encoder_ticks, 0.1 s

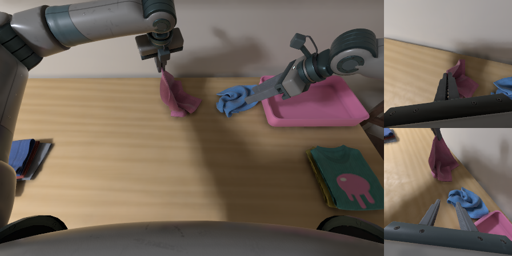R joints 91 67 -93 131 82 -53 12, 533 -208 937, 32 48 -81, 81 -58 -2, 50. L joints 88 26 -84 109 64 -101 101, 656 116 951, 41 17 -90, 38 -92 0, 3. Torso joints 647. Base. Head 0 57. Camera 125 -1 1359, 54 0 -84, 0 -100 0
3079,2809,989,3539,2985,1449,2189,50,3052,2349,1093,3284,2779,896,3196,3,647,0,0,2048,2049,2696

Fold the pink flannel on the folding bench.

3078,2809,988,3539,2984,1450,2189,50,3099,2345,1060,3310,2800,883,3261,1,648,0,0,2048,2049,2696
